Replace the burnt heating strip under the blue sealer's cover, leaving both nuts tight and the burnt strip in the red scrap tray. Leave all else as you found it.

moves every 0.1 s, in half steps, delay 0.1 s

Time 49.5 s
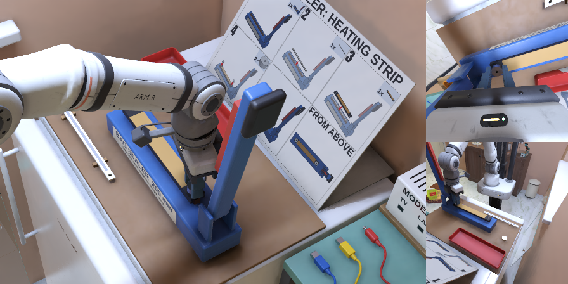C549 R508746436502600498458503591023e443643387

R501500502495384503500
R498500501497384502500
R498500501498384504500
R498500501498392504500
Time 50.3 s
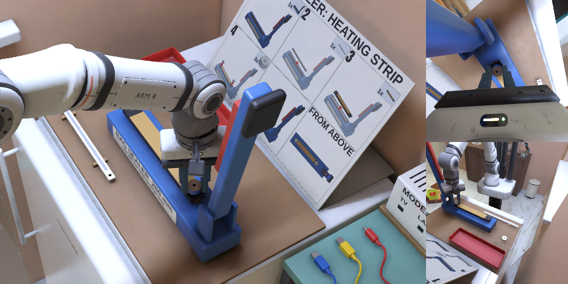C549 R509746436502600497401502488023e443644387

hold
R498500501500500500515
R498500501500502500510
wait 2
R500500500500508500500
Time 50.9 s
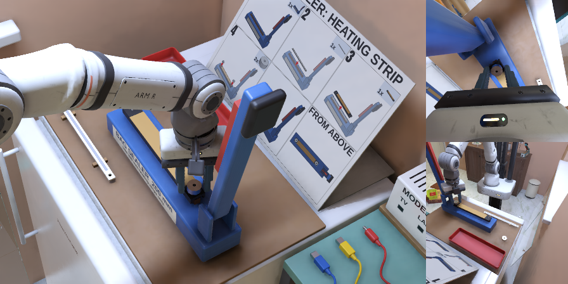C549 R508746437502600497401502489033e443644387

R500500500502546499500
R500500500501588497500
R500500500502610496500
R500500500502614496500
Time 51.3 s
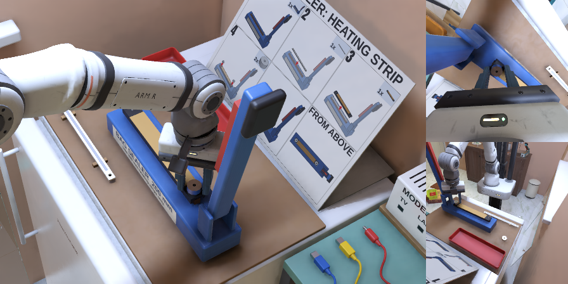C549 R508746437502600496405503530033e443644387

R500500500502616496500
R499500498502616496500
R500500500502614496500
R500498500503614498500
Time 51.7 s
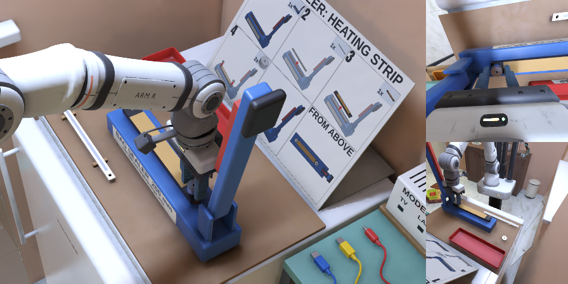C549 R508747437502600496458504590033e443644387

R500498500503616498500
R500500500502616496500
R500500500502616496500
R500500500502614496500
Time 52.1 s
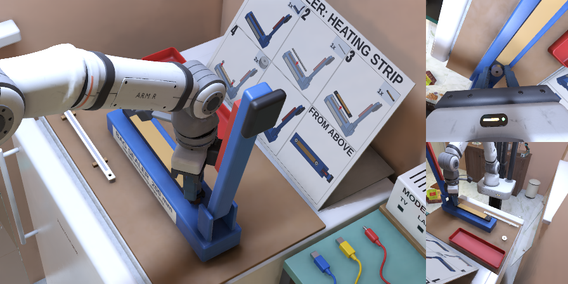C549 R508746437502600497538502592033e444644387

R500498500502614496500
R500498500502616496500
R500498500502616496500
R502500499502616496500
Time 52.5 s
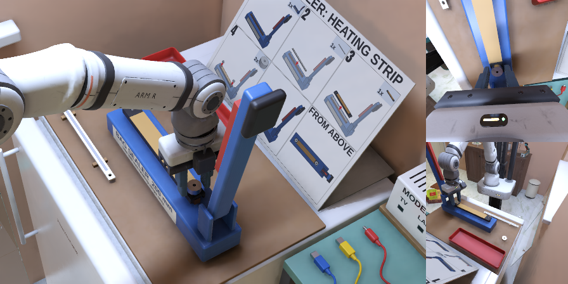C549 R508746437502600497594499534033e443644387

R500500500502614496500
R499500498502608496500
R499498498501570497500
hold
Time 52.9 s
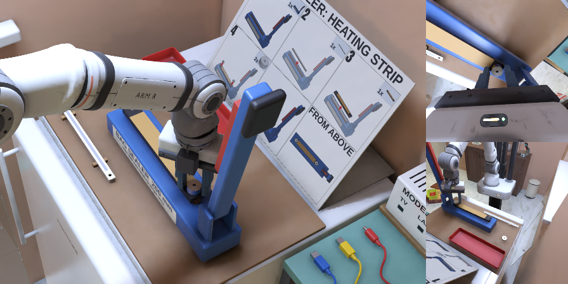C549 R508746437502600497591497459033e443644387

R500500500500504500500
R500500500500500500467
R500500500
hold
hold
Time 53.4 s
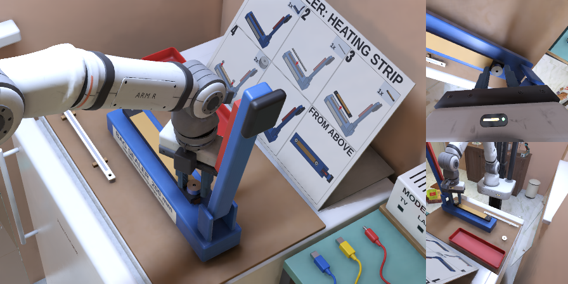C549 R508746437502600497589497454032e443644387

hold
hold
R500500500500492500500
R500500500501454502500
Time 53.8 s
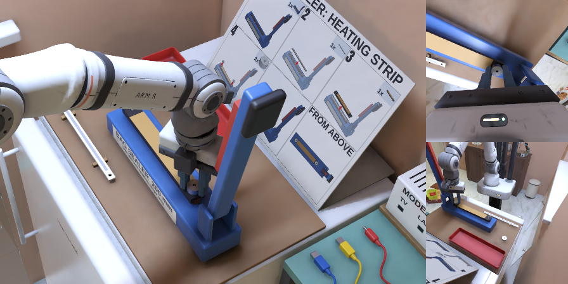C549 R508746437502600497589497454024e443644387

R500500500499412503500
R500500500498390504500
R500500500498386504500
R500500500498384504500
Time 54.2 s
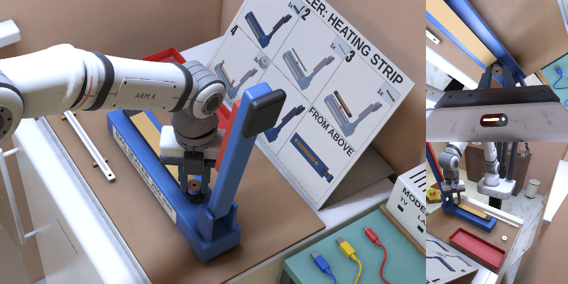C549 R508746437502600497600498504024e443644387

R500500500498384504500
R500500500496384505500
R500500500496384505500
R498500501496384505500
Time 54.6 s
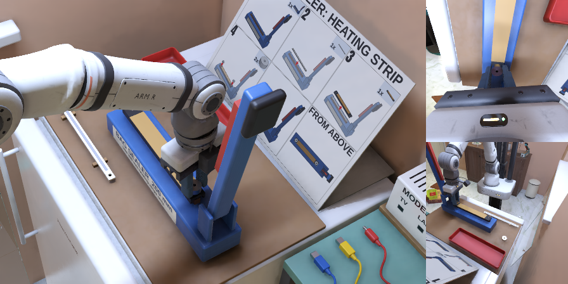C549 R508746437502600497564501577024e443643387

R498500501498386504500
R500500500495386503500
R500502500495384503500
R500502500495384503500
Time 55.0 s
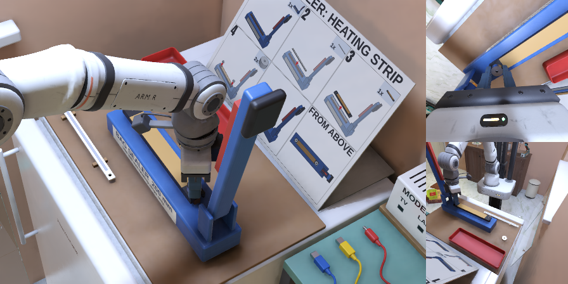C549 R509746437502600498487503599024e443644387

R500502500497384502500
R500502500497384502500
R500502500498384504500
R500502500498384504500
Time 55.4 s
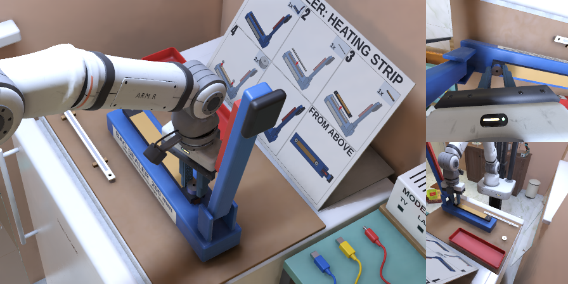C549 R509746437502600497418503557024e444644387

R502502499498392504500
R502502499498430501500
hold
hold
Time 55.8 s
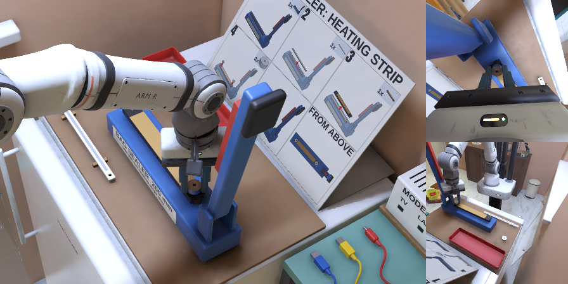C549 R509746437502600497400502491023e444644387

hold
R502502499500500500514
R502502499500500500510
hold
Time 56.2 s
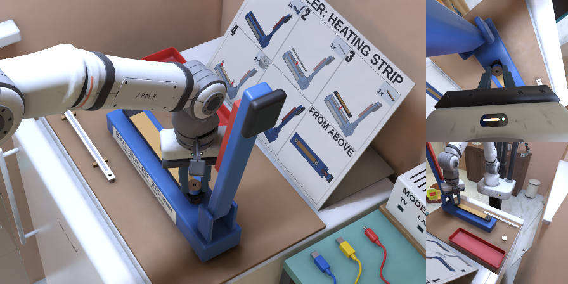C549 R509746437502600497401501488029e444644387

hold
R499498498499526498500
R500498500501568497500
R498498501502600496500
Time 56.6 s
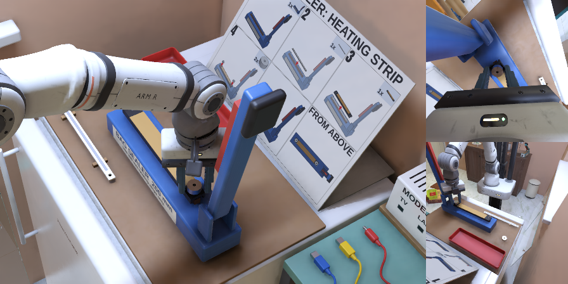C549 R509746436502600497400502501033e444644387

R498498501502612496500
R500500500502614496500
R500500500502614496500
R500500500502614496500
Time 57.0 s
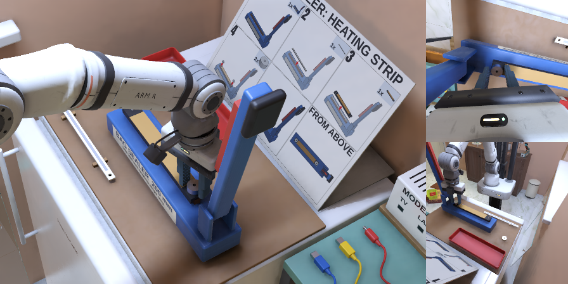C549 R509746437502600497431504572033e443644387

R500500500503614498500
R500500500503614498500
R500500500502614496500
R500500500502614496500
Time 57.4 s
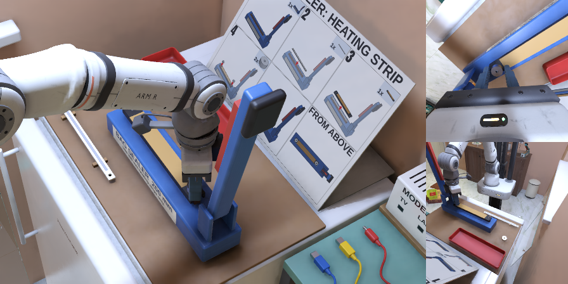C549 R509747437502600497506503600033e444644387

R500500500502614496500
R500500500502614496500
R500498500502614496500
R500498500502614496500
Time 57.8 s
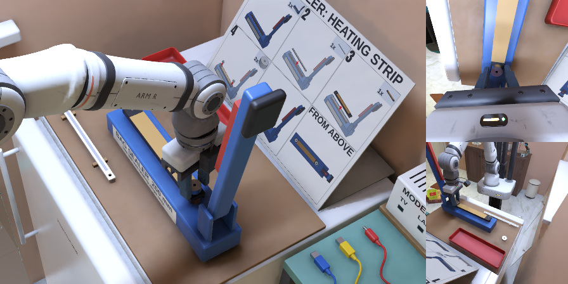C549 R508747437502600497577501564033e444644387

R499500498502614496500
R499500498502614496500
R498500501502614496500
R500500500502588496500
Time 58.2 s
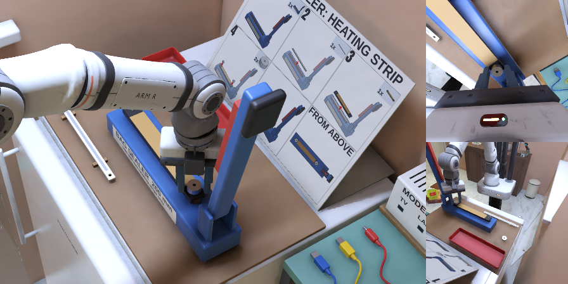C549 R508746437502600497599498488033e444644387

R500500500502546499500
hold
hold
R500500500500498500467
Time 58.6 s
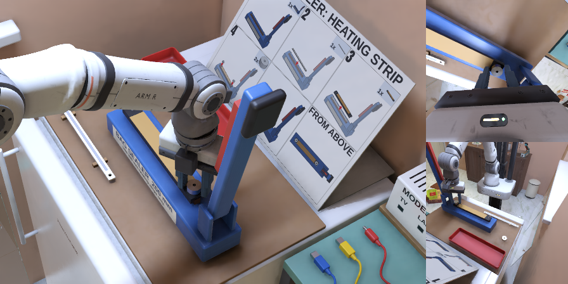C549 R509746437502600497591497458033e444644387

hold
hold
hold
hold
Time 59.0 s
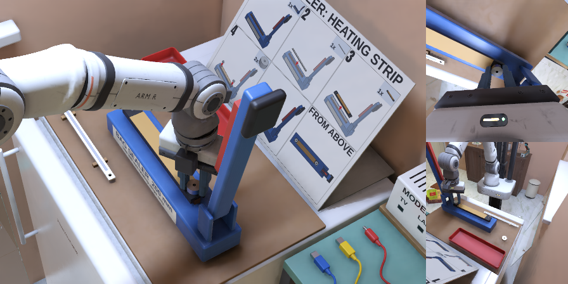C549 R509747437502600497591497459025e444644387

hold
R500500500498476501500
R500498500498432501500
R500498500498400504500
R500498500498388504500
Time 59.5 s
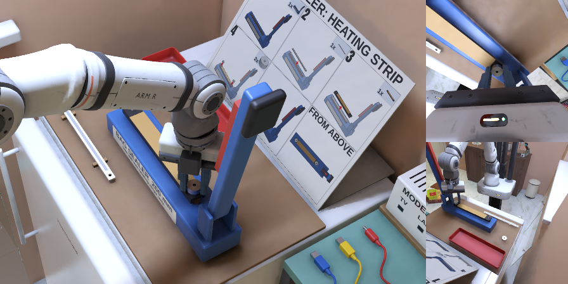C549 R508746437502600497599498488025e444644387

R500498500498386504500
R500498500498386504500
R500500500498386504500
R500500500496386505500
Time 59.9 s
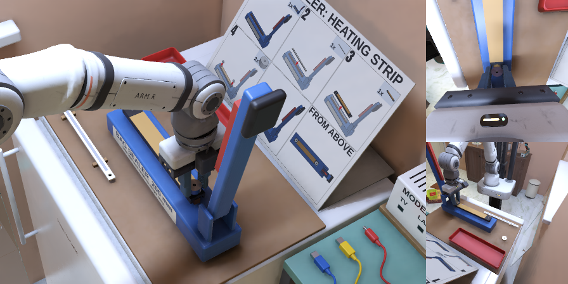C549 R508746437502600497577500564025e443644387

R500500500496386505500
R500500500496386505500
R500500500496386505500
R500498500495386503500
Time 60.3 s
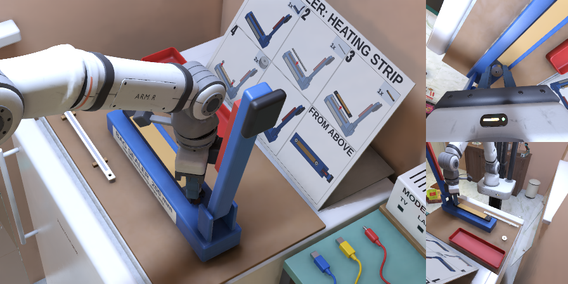C549 R508746437502600498505502600025e443643387

R500498500495386503500
R500500500497386502500
R500500500497386502500
R500500500497386502500
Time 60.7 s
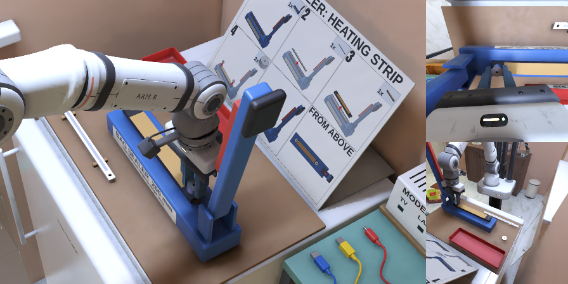C549 R509746437502600497431503572025e444644387

R500500500497386502500
R500500500497386502500
R500500500498410504500
R500500500499454503500
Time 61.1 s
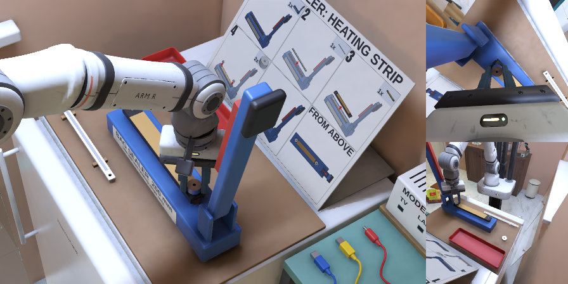C549 R509746437502600497400502500025e443644387

hold
hold
R500500500500500500515
R500500500500500500509
hold
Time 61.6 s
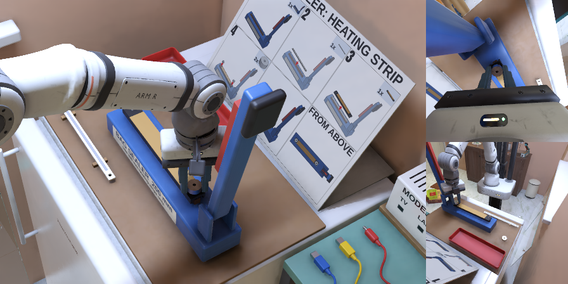C549 R509746437502600497401501489024e444644387

hold
hold
hold
R500500500500508500500
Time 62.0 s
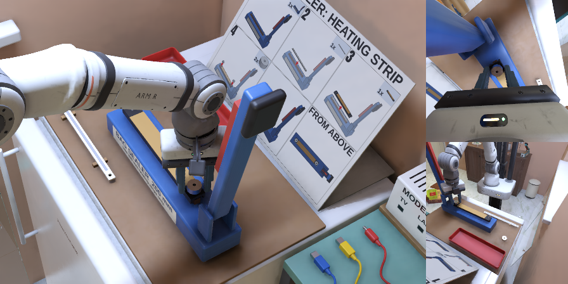C549 R509746437502600497401501489033e444644387

R500500500501546497500
R500500500502586496500
R500498500502608496500
R500498500502612496500
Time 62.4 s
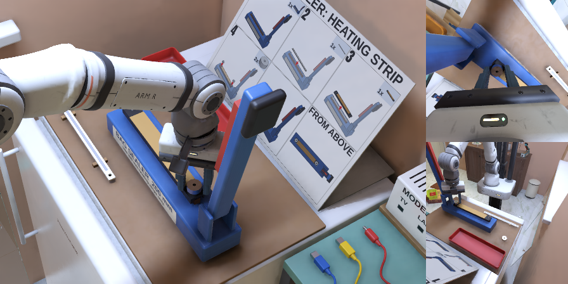C549 R509746437502600497404503529033e443644387

R500500500502612496500
R497500499503612498500
R499498498503612498500
R499498498502614496500
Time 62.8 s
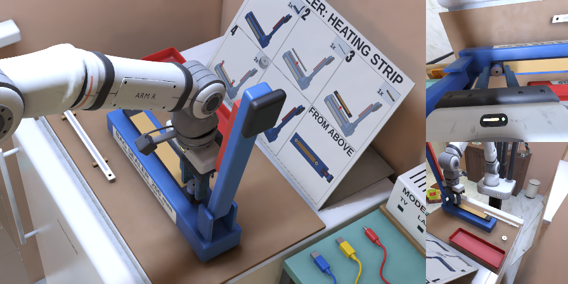C549 R508746437502600497455504589033e443644387

R500500500501614497500
R500500500502612496500
R500500500502612496500
R500498500502612496500
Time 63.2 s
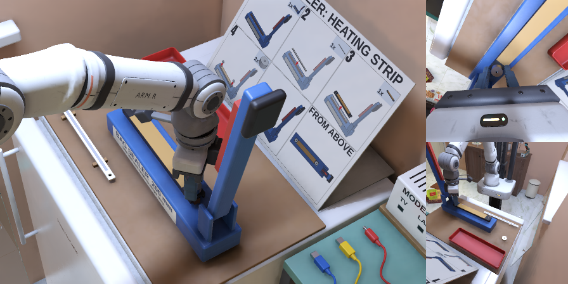C549 R508746437502600497534502594033e443644387

R500500500502614496500
R500500500502614496500
R500500500502612496500
R500500500502612496500
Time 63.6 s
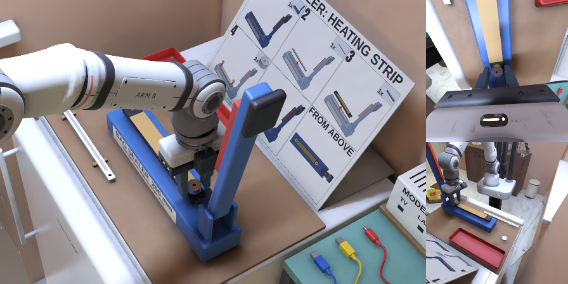C549 R508746437502600497592500540033e443644387

R500500500502612496500
R500500500502606496500
R500500500503568498500
R500500500502526499500
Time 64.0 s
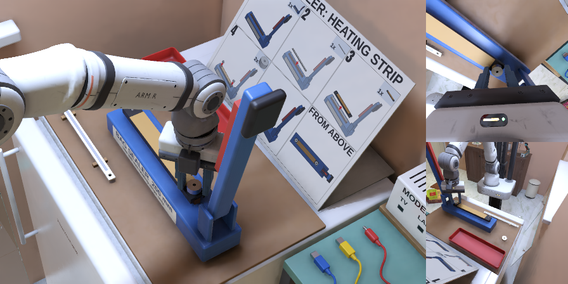C549 R508746437502600497594497466033e444644387

R500498500500504500500
R498498501500500500467
hold
R500500500
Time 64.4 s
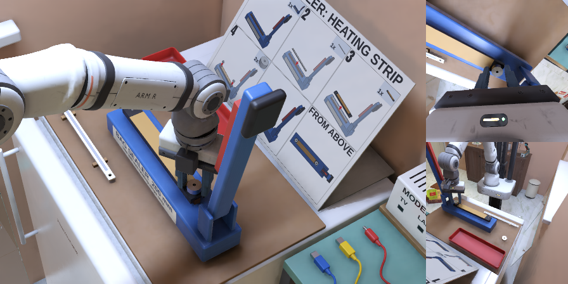C549 R508746437502600497592497461029e444644387

hold
R500500500500492500500
R498500501498454501500
R497500499497414502500
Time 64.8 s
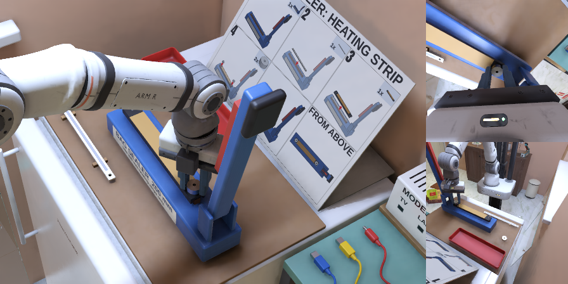C549 R509746437502600497594497466025e444644387

R499500498498392504500
R499500498498388504500
R500500500498388504500
R500500500498388504500
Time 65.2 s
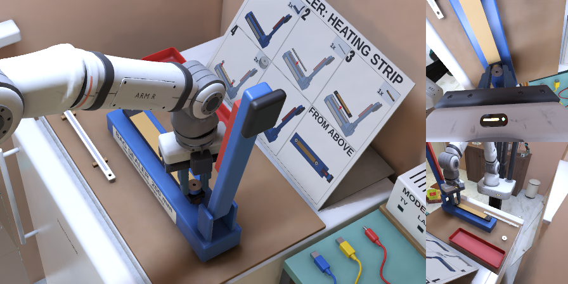C549 R508746437502600497592499540025e443644387

R500500500496386505500
R500500500496386505500
R500500500496386505500
R500500500496388505500
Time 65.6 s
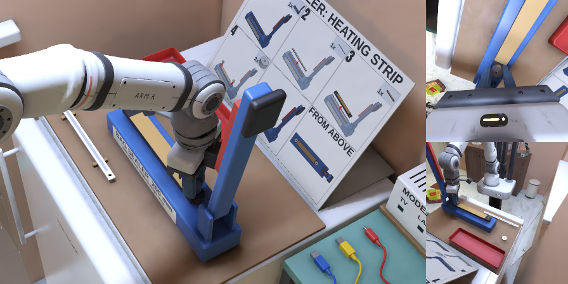C549 R508746437502600497534502594025e443644387

R500500500496388505500
R500500500495388503500
R500500500495386503500
R500500500495386503500
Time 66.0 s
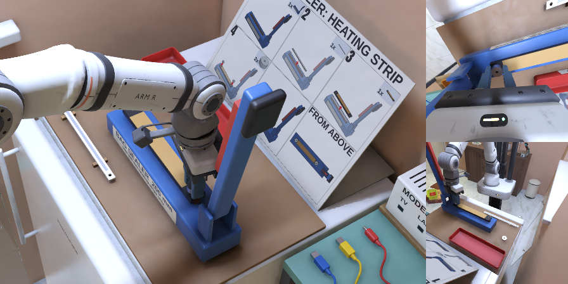C549 R508746436502600498455503589025e443643387

R500500500497388502500
R500500500497388502500
R500500500497386502500
R500500500497394502500
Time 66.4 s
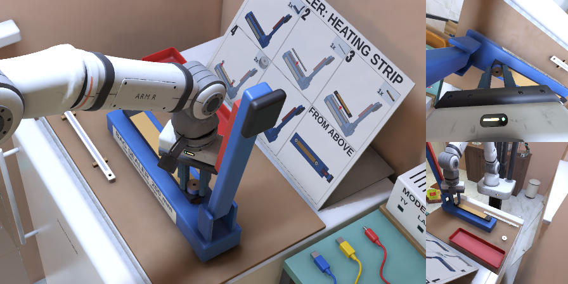C549 R509746436502600497404503529025e443644387

R500500500498432501500
hold
hold
R500500500500500500500
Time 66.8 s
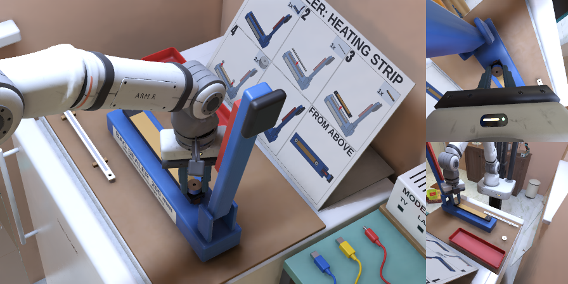C549 R509746436502600497401502489025e443644387

hold
R500500500500500500515
R500500500500500500508
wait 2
R500500500500508500500
R500500500500544500500
